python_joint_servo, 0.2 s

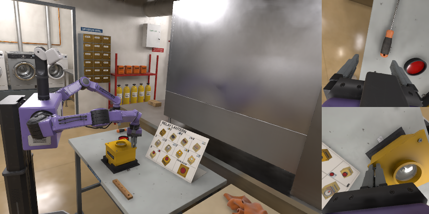R joints 104 15 64 71 -43 -89 -10, 583 -67 148, 0 0 -100, -100 8 0, 8. L joints 124 45 9 69 -22 -65 32, 538 521 92, 0 0 -100, 41 -91 0, 94. Torso joints 744. Base. Camera 300 -1344 809, 32 90 -28, 95 -31 8
right.servo_j([1.816, 0.266, 1.119, 1.232, -0.747, -1.550, -0.173])
right.gripper.move(0.008)
left.servo_j([2.169, 0.790, 0.152, 1.207, -0.376, -1.137, 0.551])
left.gripper.move(0.094)
torso.move(0.744)
base.move(0.000, 0.000, 0.000)

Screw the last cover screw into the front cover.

right.servo_j([1.891, 0.225, 0.998, 1.229, -0.654, -1.477, 0.344])
right.gripper.move(0.000)
left.servo_j([2.170, 0.790, 0.151, 1.209, -0.377, -1.135, 0.551])
